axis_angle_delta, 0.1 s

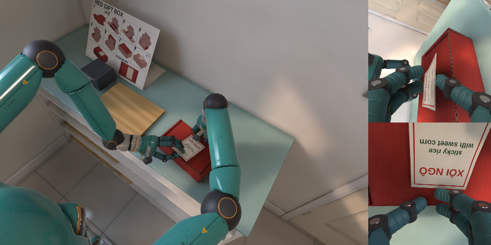R 635 -132 907, 6 5 -100, 1 100 5, 10, tips 0 -12 143, 12 14 146, -12 16 146. L 516 -97 930, 57 -76 -32, -43 5 -90, 14, tips 0 15 144, 12 -16 147, -12 -16 146. Base. Camera 214 -292 1645, 48 30 -82, 60 -80 7

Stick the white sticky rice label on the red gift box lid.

right position: 0.1 -0.2 -1.0; rotation: -0.69 0.72 -0.10 0.4; gripper: 1.6; thumb: 0.0 -0.5 0.2; index: 0.0 0.2 0.1; middle: 0.0 0.1 0.0
left position: 0.2 0.0 -0.2; rotation: 0.14 0.97 0.21 0.1; gripper: 1.5; thumb: 0.0 0.1 0.1; index: 0.0 0.0 0.0; middle: 0.0 0.0 0.0
base: 0.0 0.0 0.0
